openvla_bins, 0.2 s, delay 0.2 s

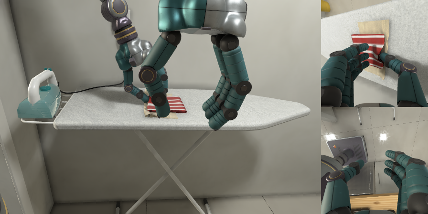R 59 0 435, -6 90 43, 100 6 1, 75, tips 0 -53 232, 37 50 235, 0 50 235, -37 50 235. L -34 -55 871, 37 83 41, -93 35 13, 39, tips 0 35 232, 37 -32 234, 0 -32 235, -37 -32 235. Camera 1262, 7 -90 -43

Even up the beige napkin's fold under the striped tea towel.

128 128 128 128 128 128 95 128 128 128 128 128 128 128 128 128 128 128 128 116 127 128 127 118 148 50 128 128 128 128 128 128 128 128 128 128 128 128
